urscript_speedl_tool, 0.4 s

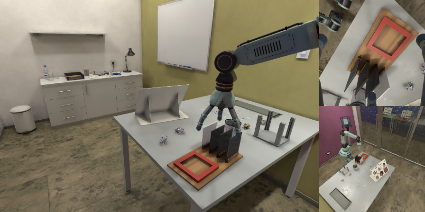R 238 323 628, 0 100 0, -64 0 77, 142, tips 0 -82 147, 71 41 147, -71 41 147. Base. Camera 594, 0 36 93, 100 -1 0

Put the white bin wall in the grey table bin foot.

speedl(in_tool([0.000, 0.000, 0.000, 0.00, 0.00, 0.00]), a=5)
rq_move(0)
set_thumb([0.000, 0.000, 0.000])
set_index([0.000, 0.000, 0.000])
set_middle([0.000, 0.000, 0.000])
set_base([0.004, -0.077, 0.000])
